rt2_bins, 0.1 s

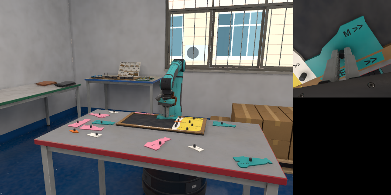R 409 9 29, 0 0 -100, -27 -96 0, 11. Base. Camera 1852 340 477, -93 -31 -21, -31 95 0

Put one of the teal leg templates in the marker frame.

0 128 128 128 128 128 128 191 128 128 128
